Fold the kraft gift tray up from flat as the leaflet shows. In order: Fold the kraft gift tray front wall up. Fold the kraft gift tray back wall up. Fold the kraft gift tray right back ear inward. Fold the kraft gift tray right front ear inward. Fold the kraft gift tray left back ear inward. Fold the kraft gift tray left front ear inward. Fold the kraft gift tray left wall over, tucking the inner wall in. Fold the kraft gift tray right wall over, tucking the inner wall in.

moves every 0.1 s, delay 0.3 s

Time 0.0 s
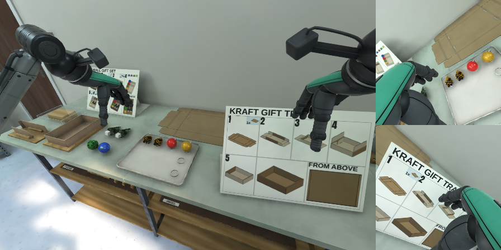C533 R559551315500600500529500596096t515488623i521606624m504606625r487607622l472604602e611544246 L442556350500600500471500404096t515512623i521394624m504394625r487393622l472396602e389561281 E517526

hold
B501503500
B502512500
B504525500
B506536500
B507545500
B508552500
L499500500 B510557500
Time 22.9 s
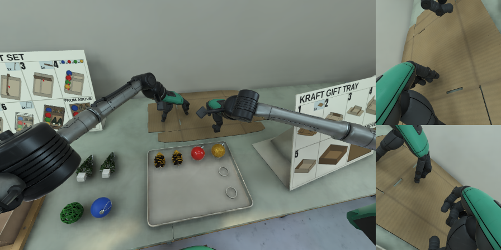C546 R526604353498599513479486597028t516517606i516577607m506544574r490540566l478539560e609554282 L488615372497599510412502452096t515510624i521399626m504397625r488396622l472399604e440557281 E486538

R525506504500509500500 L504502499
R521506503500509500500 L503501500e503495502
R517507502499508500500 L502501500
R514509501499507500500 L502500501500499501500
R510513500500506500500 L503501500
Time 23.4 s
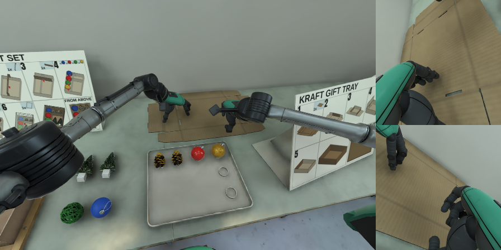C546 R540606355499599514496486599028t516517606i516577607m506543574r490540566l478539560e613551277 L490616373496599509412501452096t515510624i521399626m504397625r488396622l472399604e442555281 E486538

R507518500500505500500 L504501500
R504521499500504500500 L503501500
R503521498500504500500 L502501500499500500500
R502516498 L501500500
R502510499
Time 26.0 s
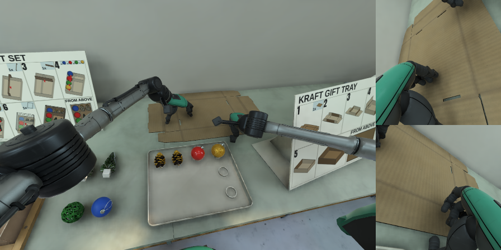C546 R547620356501599513510487599028t516517606i516577607m506543574r490540566l478539560e613555277 L492619374497599510412502452096t515510623i521397625m504398625r488396622l472399604e448555282 E486538

R500503503 Lt501496501i500496499m499494501
R501503503 Lt501496501
R501503503
R501503503 Lm499493500
R500504503 L500508499i500501500m498493500
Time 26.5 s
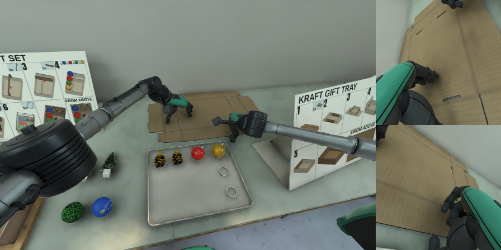C546 R547621356501599513510487599028t516517606i516577607m506543574r490540566l478539560e613555278 L492618374497599510412502452096t515509623i521398625m504398626r488396622l472399604e448555282 E486538

R500504503
R500503502
R500502501
R500502501 Li500496499
R500502501 Lm500497500
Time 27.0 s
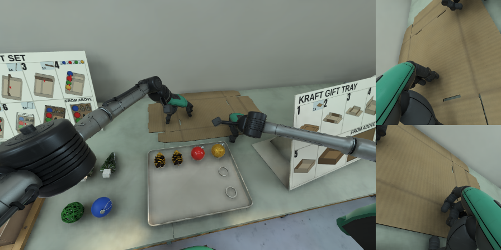C546 R547622357501599513510487599028t516517606i516577607m506543574r490540566l478539560e612556278 L492618374496599510412502452096t515508623i521399626m503394626r488396622l472399604e447555282 E486538

R500502501 Li500496498
R499502501 Lm500498499
Li500499500m500499500
R500501501
Lm501500500
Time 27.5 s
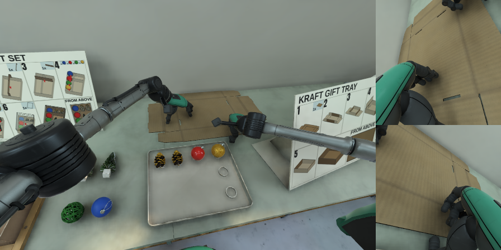C546 R547622357501599513510487599028t516517606i516577607m506543574r490540566l478539560e612556278 L492619374496599510412501452096t515508623i521398625m503394625r488396622l472399604e447555282 E486538

hold
Lm501501501
Rt501499500 Li501500500
R500501502 L499507499m501502501
Lm501503501
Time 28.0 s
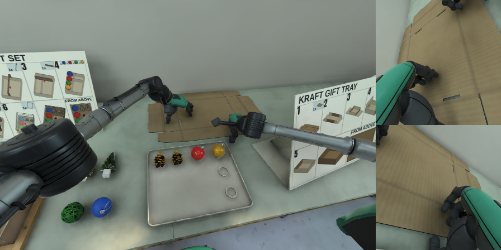C546 R547622356501599513510487599028t516517606i516577607m506543574r490540566l478539560e612556278 L492619374496599509413501452096t515508623i521396625m503394624r488396622l472399604e448555282 E486538

hold
R500502502t500499500 L500508499m501504501
R500502503
R500502504 L499508499
R500502504 Lm501505502
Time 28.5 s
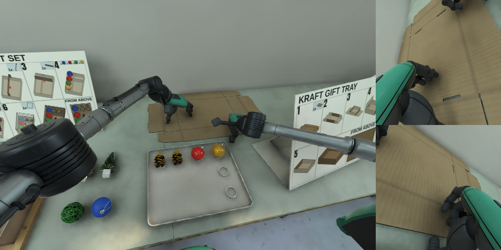C546 R547622357501599513510487599028t516517607i516577607m506543574r490540566l478539560e612556278 L492619374496599510413501451096t515508624i521396625m504394625r488396622l472399604e448555282 E486538

R500502504500501500500
R500502504 Lm501506502
R500502505 Li499500500
Rt500501500 Lm501506502
R500502504 Lm501507501
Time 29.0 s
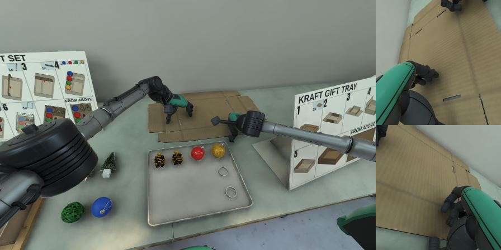C546 R546622358501599512511488599029t516516607i516577607m506543574r490540566l478539560e611557279 L492619374496599510413501452096t516508624i521396625m504394625r488396622l472399604e448555282 E486538

R500502505 Li500501500
R500501505
R500501505 Lm502508502
Rt502502499
R500502504
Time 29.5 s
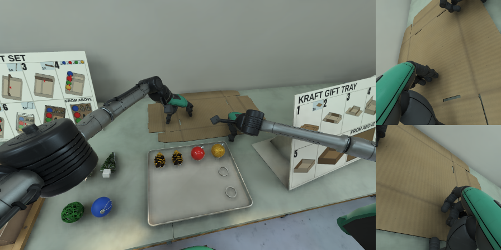C546 R546622359501599512511488599029t515516607i516577607m506543574r490540566l478539560e611557279 L492619374496599510413501451096t515508623i521397625m503395625r488396622l472399604e448555282 E486538

hold
R499501504 Lt500498500
Lm503508501
hold
Rt503502499 Lm503509501
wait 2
L499509498m503508502
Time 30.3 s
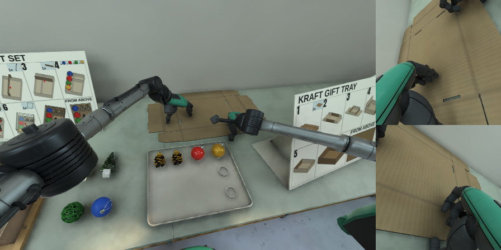C546 R546622359501599512510488599029t515516607i516577607m506543574r490540566l478539560e611557279 L492619374496599510413501451096t515508623i521397625m504396625r488396622l472399604e448555282 E486538

Rt503503499
hold
R499500504 Lt500497501
R499498504t504503498
R499497504 Lt500496501
R499495505 Lt500496500
R499494505
R498494505t503502498 Lt500496501m502506502
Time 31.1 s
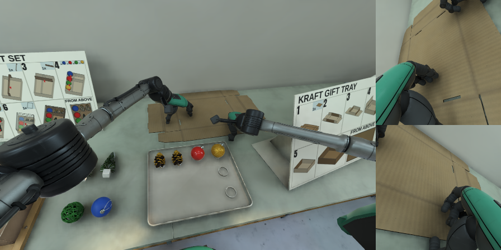C546 R546622359501599512510488599028t516517607i516577607m506543574r490540566l478539560e611557279 L492619374496599510413502451096t515509623i521397625m504397625r488396622l472399604e448555282 E486538

R498495505 Lt500497501
R498495505
R499494506
R499494506 Lm502505501
R499496503t500499500
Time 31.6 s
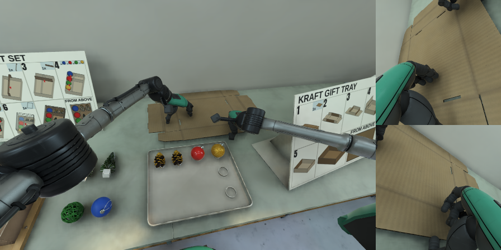C546 R546620359501599512510488599028t516517607i516577607m506543574r490540566l478539560e611556279 L492618374496599510413502451096t515509623i521397625m504397626r488396622l472399604e447555282 E486538

R499496502t498498501
R500497503t497498501
R500498504 L498508498
R500498504t499499500 Lm502504501
hold
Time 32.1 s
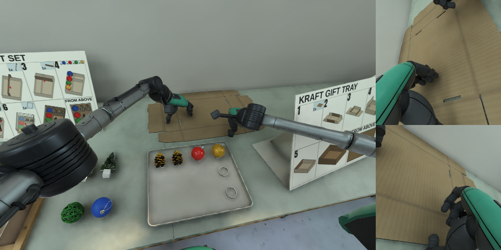C546 R546617360501599513511487599027t518518606i516577607m506543574r490540566l478539560e611556279 L493618374496599510413502451096t516508623i521397625m504397625r488396622l472399604e448555282 E486538

Lm501504501
hold
Lt499497500m501504501
hold
Lm501503501
L498508498t499496501
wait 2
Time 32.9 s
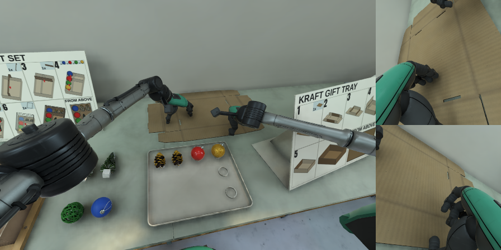C546 R546617361501599513511487599028t516517606i516577607m506543574r490540566l478539560e611556280 L492618374496599510413501451096t515508623i521397625m504397625r488396622l472399604e448555282 E486538

Lm501503502
hold
Lt499497501
hold
R500501501 Lt499498500
Lm501503501
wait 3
Lm501503501
Lt500498501
Lt500498500
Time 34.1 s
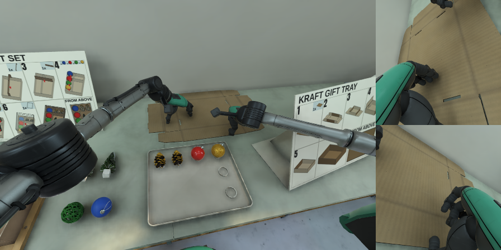C546 R546617361501599513511487599028t516517606i516577607m506543574r490540566l478539560e611556280 L492618374496599510413502451096t515508623i521397625m504397625r488396622l472399604e448555282 E486538

hold
Lt500497501m501502501
hold
hold
hold
Lt500498500
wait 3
Lm501502501
hold
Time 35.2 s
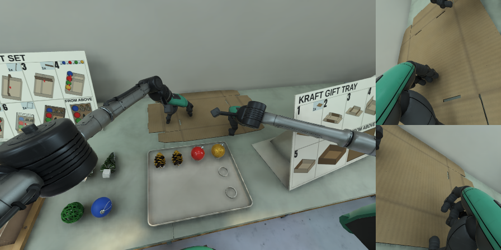C546 R546617361501599513511487599028t516517606i516577607m506543574r490540566l478539560e611556280 L492618374496599510413501451095t515507623i521397625m504396625r488396622l472399604e448555282 E486538

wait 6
L499509498
L499511498
hold
L498512498
L498513499m501502501
hold
L498513498
hold
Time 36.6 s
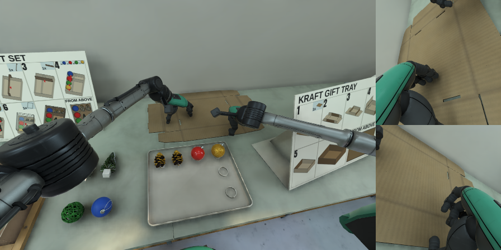C546 R546616361501599513511487599028t516517606i516577607m506543574r490540566l478539560e611556280 L492619374496599510413501451096t515508623i521397625m504397625r488396622l472399604e449555283 E486538

Li500499500
Lm501501501
Lm501501502
hold
R499501501499499500500 Li501501500
R499502501499498500500
R499502499500496499500 Lm501500501
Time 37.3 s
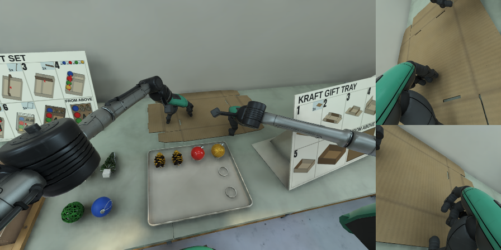C546 R546616361501599513511487599028t516517606i516577607m506543574r490540566l478539560e611556280 L492619374496599510413501451096t515508623i521396625m504397625r488396622l472399604e449555283 E486538

R499503497500494499500 Lt501498500
R499503496499493500500 Li499500500
R500503496499493500500
R500504498499493500500
R499505499499494500500
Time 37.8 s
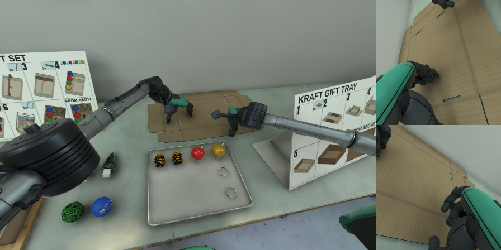C546 R545617360501599513505487599028t516517606i516577607m506543574r490540566l478539560e612555279 L492619374496599510413502451096t515508623i522397625m504397625r488396622l472399604e449555283 E486538

R499507500500495500500
R500510500500496500500
R500510501500497500500
R500508502499498501500 Lm501499501
R500505502
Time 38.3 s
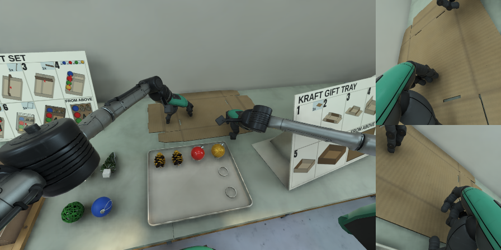C546 R545619357500599512492488599028t516517606i516577607m506543574r490540566l478539560e613554277 L492619374496599510413501452096t515508623i521397625m504397625r488396622l472399604e449555283 E486538

R500502502500500500500
hold
Lm501499502
hold
hold
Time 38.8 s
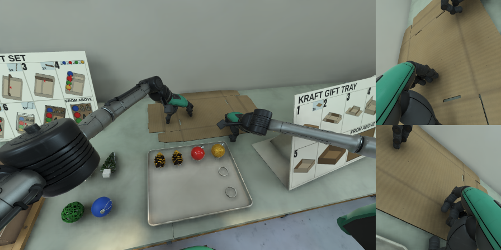C546 R545621357499599512490488599028t516517606i516577607m506543574r490540566l478539560e613554277 L492619374496599510413501452096t515508623i521397625m504397625r488396622l472399604e449555283 E486538

R500502502 Lm500498501
R500503503
R500503504
hold
hold
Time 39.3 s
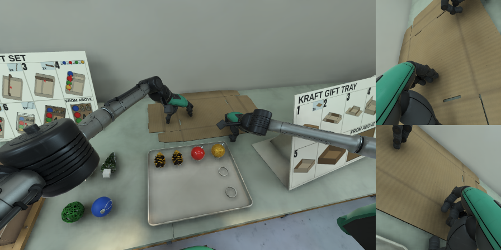C546 R545622357499599512490488599028t516517606i516577607m506543574r490540566l478539560e613554277 L493619374496599510413502452096t515508623i521397625m504397626r488396622l472399604e449555283 E486538

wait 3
R500502502 Lm501497500
R501503502
hold
R501503502
hold
R500503502
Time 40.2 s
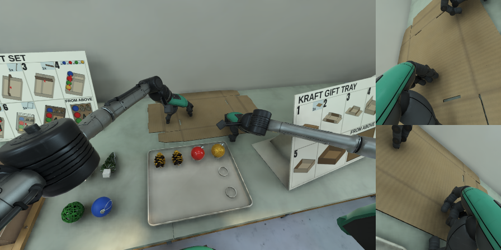C546 R545622358499599512490488599028t516517606i516577607m506543574r490540566l478539560e613554277 L492619374496599510413501452096t515508623i521397625m504397625r488396622l472399604e449555283 E486538

R500503502
R500501502
Li501500500
Lm501497501
Lt502498500
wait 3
Lt502498501
Lm500497502
hold
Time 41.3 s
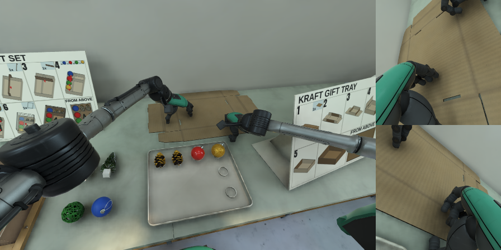C546 R545622358499599512490488599028t516517606i516577607m506543574r490540566l478539560e613554277 L492619374496599510413501452096t516508622i522396625m504396625r488396622l472399604e449555283 E486538

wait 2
R501502502 Li499500500
Lm500496500
R500502502
hold
Lm500496500
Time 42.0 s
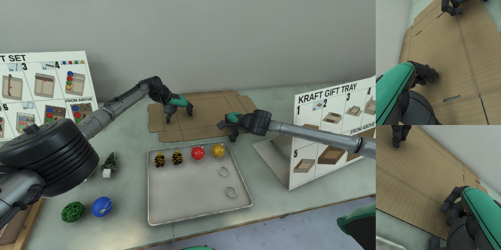C546 R545622358499599512490488599028t516517606i516577607m506543574r490540566l478539560e613554277 L492618374497599511412502452096t516508623i521397625m504397626r488396622l472399604e449555283 E486538

hold
hold
Lm500496500
Lt503498500
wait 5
Lm500497501
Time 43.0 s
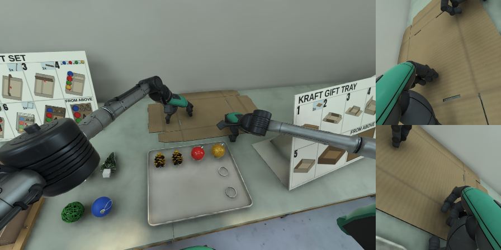C546 R545622358499599512490488599028t516517606i516577607m506543574r490540566l478539560e613554277 L492619374496599510412501452096t516508622i521396625m504396625r488396622l472399604e449555283 E486538

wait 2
R501502502
R501503502 Lm500497501
R500504502
R500504502
R500504503
R500504504
R500504504 Lm501498501
R500504505
hold
R500503504
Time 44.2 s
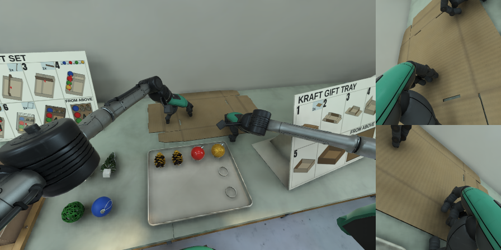C546 R545623358499599512490488599028t516517606i516577607m506543574r490540566l478539560e613555278 L492619374496599510412501452096t515508622i521396625m504396625r488396622l472399604e449555283 E486538

R500503504
R500503505
hold
hold
R500504503
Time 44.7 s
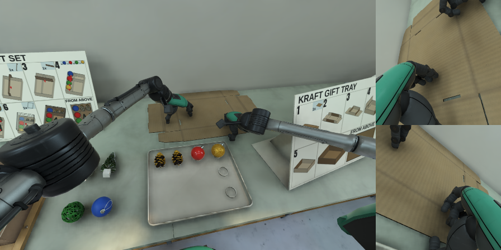C546 R545622359499599512490488599028t516517607i516577607m506543574r490540566l478539560e613555278 L492619374496599510412501452096t516508622i521396625m504396625r488396622l472399604e449555283 E486538

hold
Rt501500500 Lm500499501
R501503503
hold
L499514498
hold
R500504503 Lm501499501
Rt500501500
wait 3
R500504504
